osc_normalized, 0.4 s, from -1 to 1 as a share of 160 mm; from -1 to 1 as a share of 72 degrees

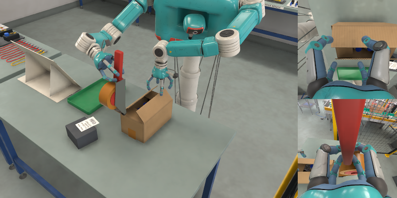R 621 -138 395, 27 89 -37, 72 -44 -53, 27, tips 0 -20 121, 20 0 122, 0 21 123, -21 0 123. L 382 -51 211, 0 -1 -100, 84 54 -1, 90, tips 0 52 123, 51 0 123, 0 -51 123, -51 0 123. Base. Camera 1386 349 969, -72 -33 -61, -42 91 1

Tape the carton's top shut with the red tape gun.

[-0.009, 0.073, -0.375, 0.000, 0.000, 0.000, 0.81, 0.000, 0.000, 0.000, 0.000, 0.000, 0.000, -0.006, 0.000, 0.000, 0.000, 0.000, 0.000, -0.015, -0.080, -0.251, 0.000, 0.001, -0.007, -0.43, 0.000, 0.000, 0.000, 0.000, 0.000, 0.000, 0.000, 0.000, 0.000, 0.000, 0.000, 0.000, 0.000, 0.000, 0.000]
